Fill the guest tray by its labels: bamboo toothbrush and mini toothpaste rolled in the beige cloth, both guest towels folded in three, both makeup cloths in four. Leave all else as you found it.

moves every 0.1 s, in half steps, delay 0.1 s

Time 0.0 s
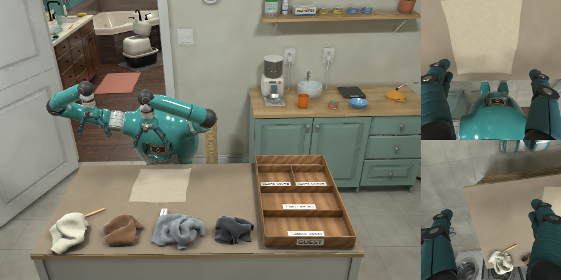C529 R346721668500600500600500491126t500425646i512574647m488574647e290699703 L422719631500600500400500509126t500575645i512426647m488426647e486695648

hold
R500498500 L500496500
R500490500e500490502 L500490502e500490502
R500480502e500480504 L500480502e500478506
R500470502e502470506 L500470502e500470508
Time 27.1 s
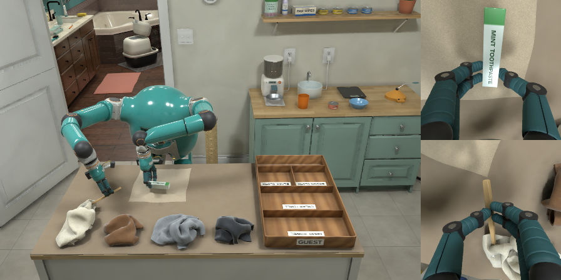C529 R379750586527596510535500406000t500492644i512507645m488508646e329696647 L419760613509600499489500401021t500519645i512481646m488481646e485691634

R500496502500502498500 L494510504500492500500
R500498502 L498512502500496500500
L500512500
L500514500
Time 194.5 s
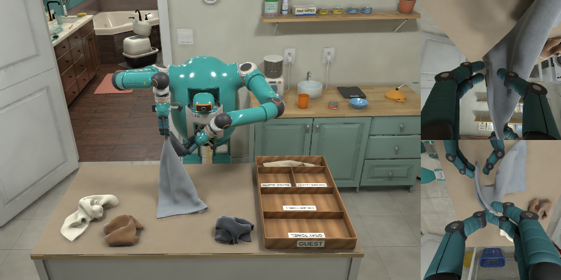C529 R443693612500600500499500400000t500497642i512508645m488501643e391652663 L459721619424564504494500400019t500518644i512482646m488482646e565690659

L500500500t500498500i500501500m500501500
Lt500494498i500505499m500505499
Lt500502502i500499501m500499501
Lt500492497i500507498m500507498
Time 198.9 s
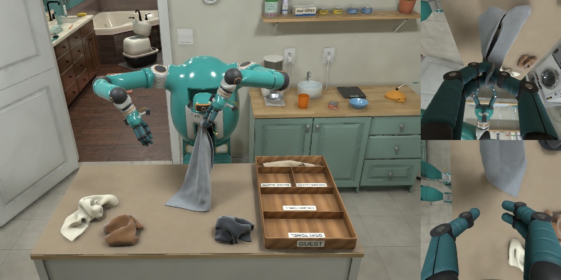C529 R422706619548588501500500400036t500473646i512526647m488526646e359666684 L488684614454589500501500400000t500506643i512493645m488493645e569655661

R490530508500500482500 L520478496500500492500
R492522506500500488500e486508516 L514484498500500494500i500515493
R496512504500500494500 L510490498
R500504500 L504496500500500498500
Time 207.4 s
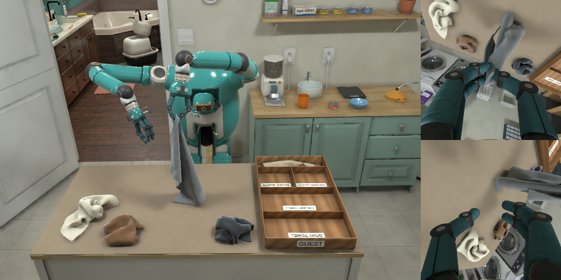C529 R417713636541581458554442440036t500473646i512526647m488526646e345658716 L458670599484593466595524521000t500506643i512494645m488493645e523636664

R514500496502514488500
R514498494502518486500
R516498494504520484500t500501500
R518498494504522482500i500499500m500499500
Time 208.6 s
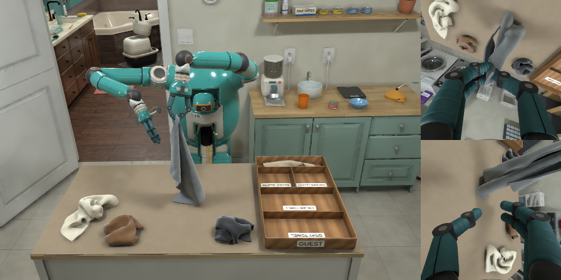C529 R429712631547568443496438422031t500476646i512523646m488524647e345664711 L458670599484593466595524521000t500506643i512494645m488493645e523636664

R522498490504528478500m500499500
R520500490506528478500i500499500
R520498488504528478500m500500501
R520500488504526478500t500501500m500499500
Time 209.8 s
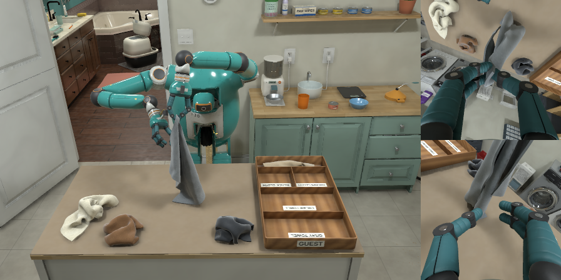C529 R442712620537550422425466443028t500477646i512522646m488522646e353690695 L458670599484593466595524521000t500506643i512494645m488493645e523636664

R516510476500524474500t500501500
R516508474500524474500
R514510474498524476500
R514510476498522480500
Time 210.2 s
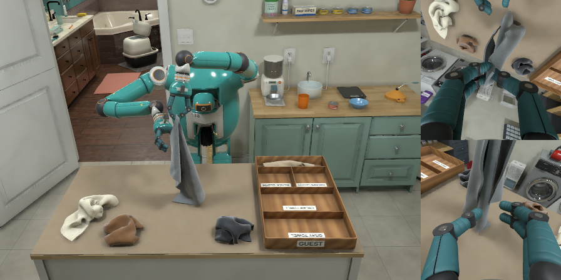C529 R445714615532544416412480456028t500477645i512522646m488522647e358700691 L458670599484593466595524521000t500506643i512494645m488493645e523636664

R514510478500522480500m500499500
R512508480500518482500
R508506482498516484500
R506504486498514488500
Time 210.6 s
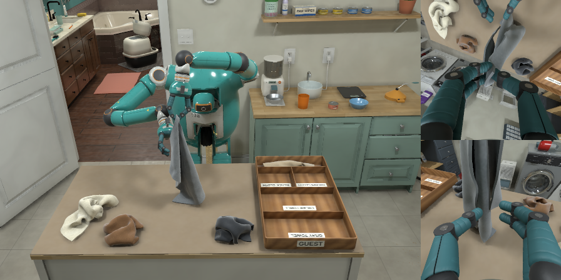C529 R448716609524539411404495472027t500478646i512522646m488521646e367713687 L458670599484593466595524521000t500506643i512494645m488493645e523636664

R506504490500510492500
R504504494e514518500
R502502498500500498500e506512502
R500500500e500502502
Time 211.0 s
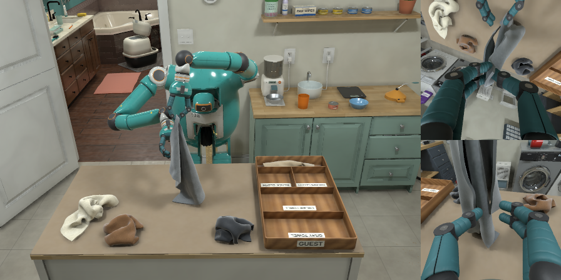C529 R449717608520538410402500478027t500478646i512522646m488521646e371716687 L458670599484593466595524521000t500506643i512494645m488493645e523636664

hold
hold
hold
hold
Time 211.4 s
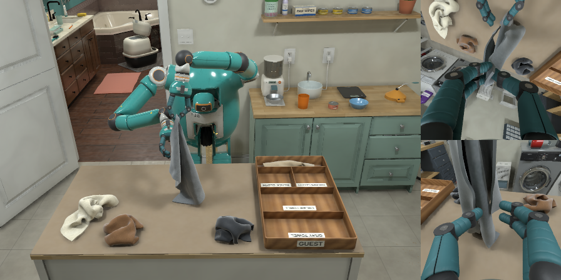C529 R449717608521538410403500478027t500478646i512522646m488521646e371716687 L458670599484593466595524521000t500506643i512494645m488493645e523636664

hold
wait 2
R498500496
R498502492
R498504488
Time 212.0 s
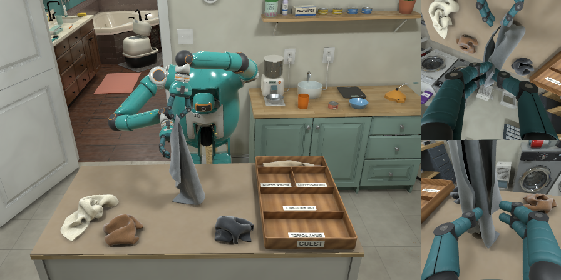C529 R449717607521538410403500478027t500478646i512522646m488521646e371716687 L458670599484593466595524521000t500506643i512494645m488493645e523636664

R496504486
R496504484
R496506484
R496506484
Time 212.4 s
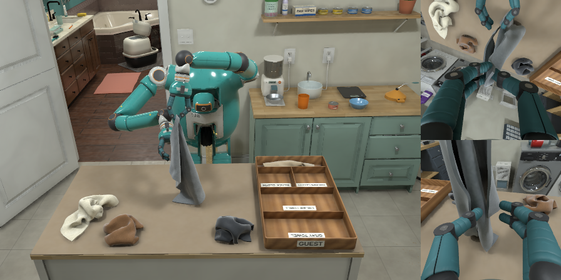C529 R448718603521538410403500478027t500478646i512522646m488521646e371716687 L458670599484593466595524521000t500506643i512494645m488493645e523636664

R496506486
R498506486
R498506486
R498508488
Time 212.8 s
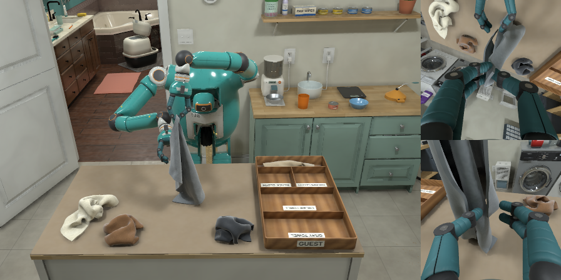C529 R447719600521538410403500478027t500478646i512522646m488521646e371716687 L458670599484593466595524521000t500506643i512494645m488493645e523636664

R498508488e500498498
R496510488e500496498
R496510490
R498508492
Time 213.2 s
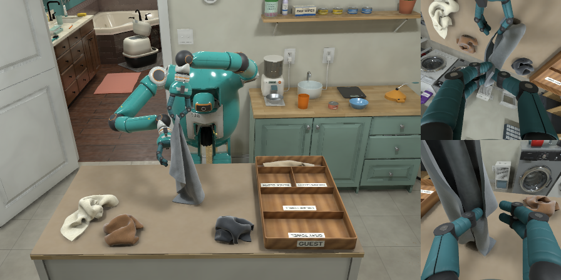C529 R447721598521538410403500478027t500478646i512522646m488521646e371716686 L458670599484593466595524521000t500506643i512494645m488493645e523636664

R498506494
R500502496
hold
R500500500
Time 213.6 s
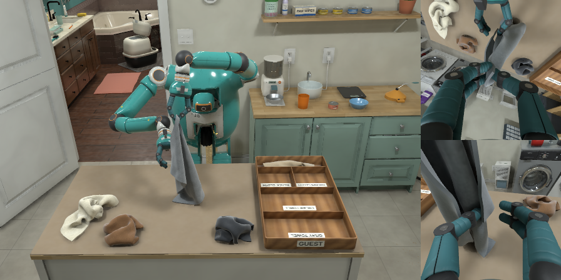C529 R446722597521538410403500478027t500478646i512522646m488521646e372717686 L458670599484593466595524521000t500506643i512494645m488493645e523636664

hold
hold
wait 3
R502500500t500501500i500499500
R504500498t500506498i500497499m500497499
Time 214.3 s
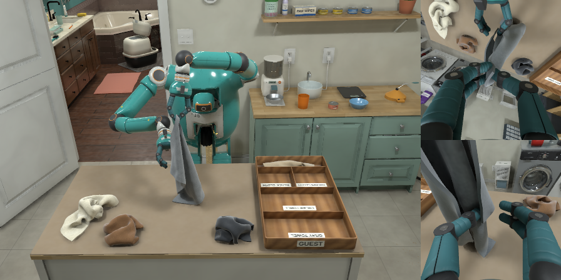C529 R447722597521538410403500478027t500478646i512522646m488521646e372717686 L458670599484593466595524521000t500506643i512494645m488493645e523636664

R504500496t500504500i500497500m500497500
Rt500505500i500492500m500492500
R502500498t500503501i500496501m500496501
R504500498t500504500i500496500m500496500
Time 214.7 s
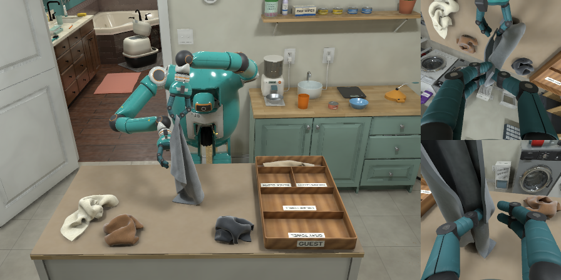C529 R447722596521538410403500478016t500483645i512516647m488516647e372717686 L458670599484593466595524521000t500506643i512494645m488493645e523636664

R504500498t500505500i500495500m500495500
R504502498t500505500i500495500m500495500
Rt500505500i500495500m500495500
Rt500505500i500495500m500495500
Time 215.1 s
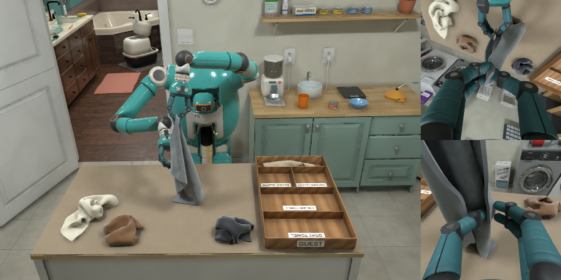C529 R448722596521538410403500478006t500489645i512511647m488511647e373717685 L458670599484593466595524521000t500506643i512494645m488493645e523636664

Rt500505500i500495500m500495500
Rt500505500i500495500m500495500
Rt500505500i500494500m500494500
Rt500506499i500494499m500494499
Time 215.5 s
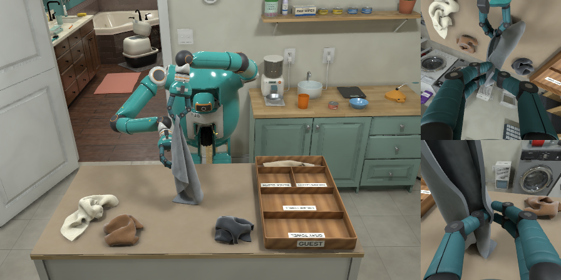C529 R448722596521538410403500478000t500492647i512508648m488507648e373717685 L458670599484593466595524521000t500506643i512494645m488493645e523636664

Rt500502499i500492499m500493499
Rt500509496i500492497m500493497
Rt500518491i500485493m500486493
Rt500527485i500480489m500480489
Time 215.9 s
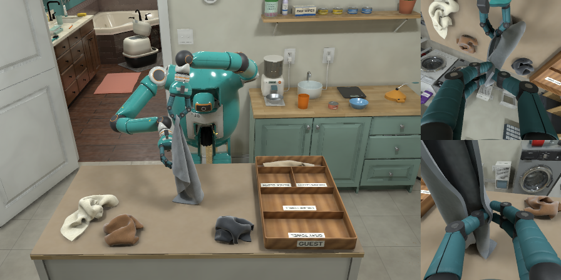C529 R448722596521538410403500478000t500491647i512506648m488505647e373717685 L458670599484593466595524521000t500506643i512494645m488493645e523636664

Rt500528483i500479488m500480489
R498498500
R494496502502498502500t500527484 L502500500500504498500
R490494504504494504500 L504502500500510496500
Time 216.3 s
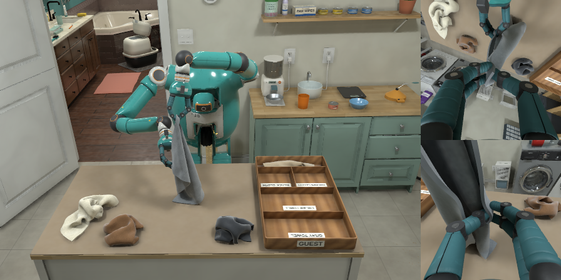C529 R447722596521538410403500477000t500493646i512506647m488504647e372716685 L458670599484593467595523520000t500506643i512494645m488493645e523636664

R486494504504492506500 L506502500500516496500
R482492504506490508500 L508502500500518494500
R482490506506488510500 L510502502500520494500
R482488506506488510500 L510502502498524494500
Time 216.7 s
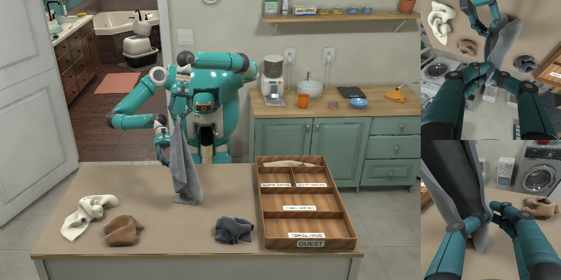C529 R444720597525543413405495470000t500493646i512506647m488504647e367710686 L460671599483594469598519507000t500506643i512494645m488493645e525636663

R482490506508488510500e472452502 L510504500498524492500
R484488506508488510500 L510502500500524492500
R486488506508486510500 L512500500500524494500
R492488504508486510500 L514502500500522496500
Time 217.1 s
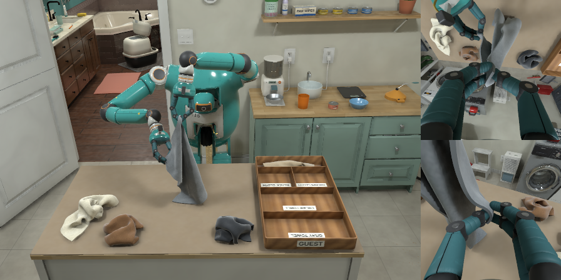C529 R441718599530550419409490460000t500493646i512506647m488504647e362700687 L462671599483594471598514488000t500506643i512494645m488493645e527637663

R494484504508486510500 L516500502500524496500
R494482504508486510500 L516500504500524494500
R492482504508484512500 L518500504500524494500
R492482504508484512500 L520502502500526496500
